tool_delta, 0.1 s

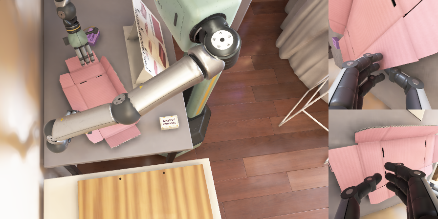R -255 1193 733, 25 86 -44, 42 -50 -75, 6, tips 0 -12 144, 23 12 146, 0 11 146, -23 12 146. L -278 1252 473, 9 72 69, -10 69 -71, 6, tips 0 9 143, 23 -10 145, 0 -15 147, -23 -2 143. Base. Camera 1285, 8 92 39, 100 -8 0

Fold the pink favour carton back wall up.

R505538527500500500505t500497502i500501501m500502501r500501501 L500500500499500500494t500490495i500506498m500513495r500499500 B500500500
